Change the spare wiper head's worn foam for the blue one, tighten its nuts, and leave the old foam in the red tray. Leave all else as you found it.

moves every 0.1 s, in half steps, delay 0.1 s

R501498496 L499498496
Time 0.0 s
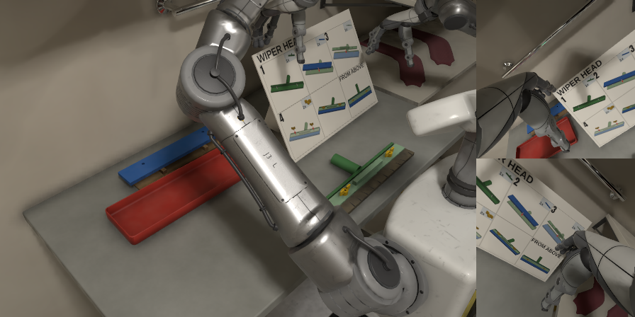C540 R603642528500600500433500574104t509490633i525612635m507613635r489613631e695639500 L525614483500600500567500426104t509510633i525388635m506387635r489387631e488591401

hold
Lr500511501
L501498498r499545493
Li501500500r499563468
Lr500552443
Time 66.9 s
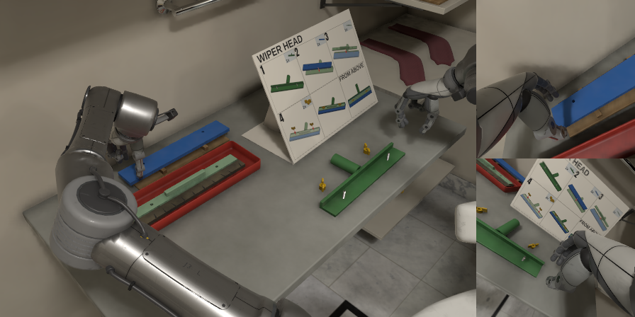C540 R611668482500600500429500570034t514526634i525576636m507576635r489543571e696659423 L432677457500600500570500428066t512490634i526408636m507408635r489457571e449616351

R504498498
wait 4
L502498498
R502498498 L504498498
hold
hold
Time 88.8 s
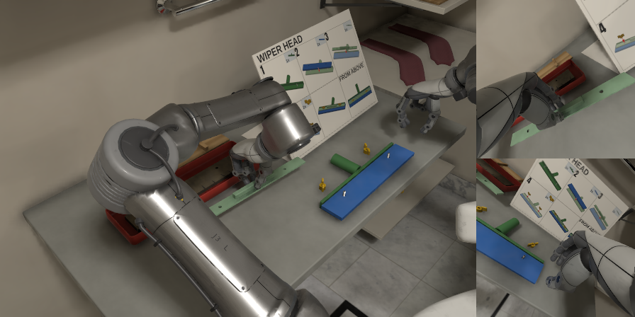C540 R612668481500600500429501570034t514526634i525576636m507576635r489543571e696659423 L509673436500600500569500428007t516463634i527441636m507439635r489453560e466598360

L598500521t501478492
L598498525500498500500t501478492e580492566
L598498527t501478492e584494562
L598498529t502478492i496514494e583500558
L596498527t502478492m500508497e581506554
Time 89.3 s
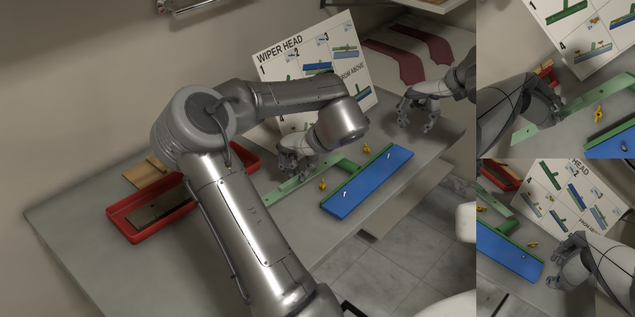C540 R612668481500600500429501570034t514526634i525576636m507576635r489543571e696659423 L538673443499600500570500429007t516463634i527441636m507439635r489453560e490595380

L596498527t502478492e584508550
L596498527t502478492e586510546
L592498527502498498500t502479492m499508496
L584500524t502479492
L574500521t502479492
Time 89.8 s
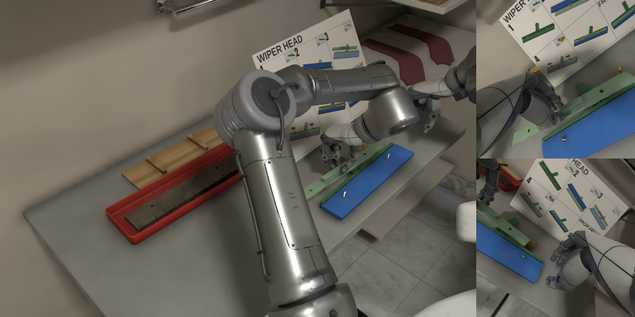C540 R612668481500600500429500570034t514526634i525576636m507576635r489543571e696659423 L563673450499600500571500430007t516463634i526441636m507439635r489453560e512597391

L565498518t502478492
L551500513t502478492
L539502510t502479492
L527506507t502479492
L514510503t502479492
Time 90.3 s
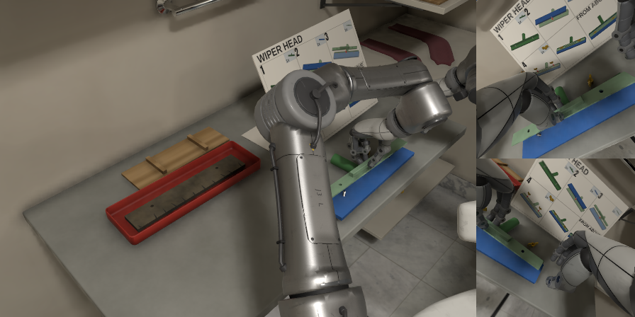C540 R612668481500600500429500570034t514526634i525576636m507576635r489543571e696659423 L577674455500600500571500430007t516463634i526441636m507439635r489453560e523599394

L504510500t502479492
L498508498t502479492
L498504496t502479492
Lt502479492
L498498498t502479492
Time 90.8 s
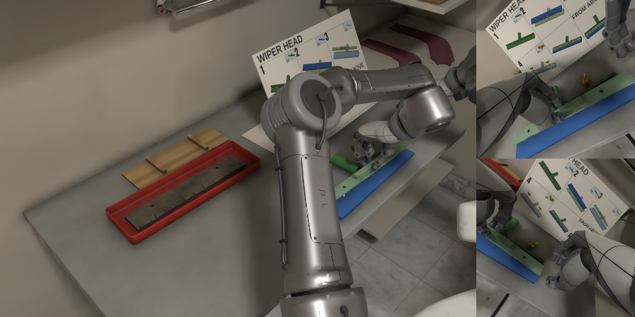C540 R612668481500600500429500570034t514526634i525576636m507576635r489543571e696659423 L579677455500600500571500430007t516463634i526441636m507439635r489453560e525601395

Lt502479492i496515494
Lt502479493
Lt502479493
Lt502479492
L496496498t502478492m499507497
Lt502478492
